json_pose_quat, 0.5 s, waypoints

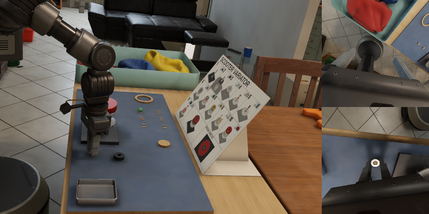R 213 -680 35, 0 1 -100, 5 100 1, 24. L 386 -28 324, 0 0 -100, 0 -100 0, 110. Base. Camera -190 -1580 623, 52 75 -40, 85 -52 13
{"right": {"position": [0.213, -0.680, 0.035], "rotation": [0.002, -0.025, -1.000, -0.004], "gripper": 0.024}, "left": {"position": [0.386, -0.028, 0.324], "rotation": [0.001, -1.000, 0.000, 0.001], "gripper": 0.110}, "base": [0.000, 0.000, 0.000]}

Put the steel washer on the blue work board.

{"right": {"position": [0.213, -0.680, 0.032], "gripper": 0.022}}
